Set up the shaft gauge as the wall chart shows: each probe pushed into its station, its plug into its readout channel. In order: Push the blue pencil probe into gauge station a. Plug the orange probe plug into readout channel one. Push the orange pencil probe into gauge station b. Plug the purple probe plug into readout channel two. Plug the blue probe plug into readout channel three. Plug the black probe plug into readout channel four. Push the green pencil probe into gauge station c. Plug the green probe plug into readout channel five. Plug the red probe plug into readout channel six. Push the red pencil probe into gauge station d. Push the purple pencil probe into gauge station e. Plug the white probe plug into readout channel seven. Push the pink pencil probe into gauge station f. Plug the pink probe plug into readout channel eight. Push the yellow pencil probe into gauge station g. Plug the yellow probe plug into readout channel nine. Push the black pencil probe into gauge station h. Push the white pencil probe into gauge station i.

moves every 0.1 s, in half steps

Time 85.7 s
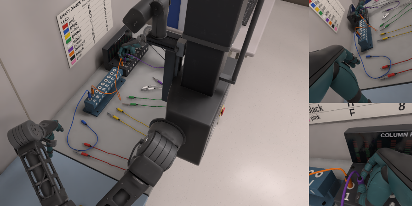C549 R463769562472574439410501543001t514534606i519558608m507545563r490543555e576740536 L412731397500600500491500400096t515512623i521394624m504394625r487393622e454724310

hold
Rt501509495
hold
Rt501511494i503486491
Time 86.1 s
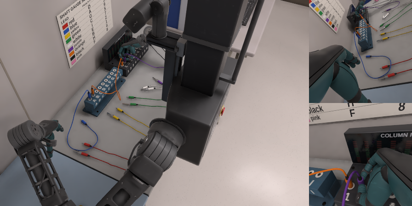C549 R463769562472574439410501543001t514535606i518558609m507545563r490543555e576740536 L412731397500600500491500400096t515512623i521394624m504394625r487393622e454724310

Rt501512493i503485489
Rt502514492i504484488
R499500502t506515492i503485490
R499504502t506513493i503486491
